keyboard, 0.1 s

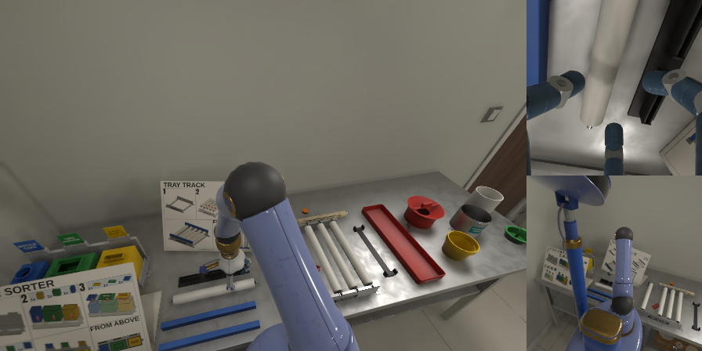R -105 757 396, -1 100 1, 5 0 100, 55, tips 0 -36 147, 31 18 147, -31 18 146. Base. Camera 828, 0 61 79, 100 0 0

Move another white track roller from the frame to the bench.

> d21 r4 w6 e5
